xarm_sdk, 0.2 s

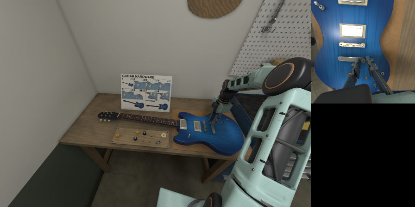R 580 -101 87, 0 0 -100, 92 40 0, 21. Base. Head 15 42. Camera 1 157 688, 72 19 -67, 26 -97 0
arm.set_servo_cartesian([580.2, -100.9, 86.9, -179.9, 0.0, 113.3])
arm.set_gripper_position(132)
base.move(0.0, 0.0, 0.0)
head.move(15.0, 42.0)

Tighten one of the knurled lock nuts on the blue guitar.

arm.set_servo_cartesian([580.2, -100.9, 86.9, -179.9, 0.0, 139.8])
base.move(-0.2, -0.1, 0.0)
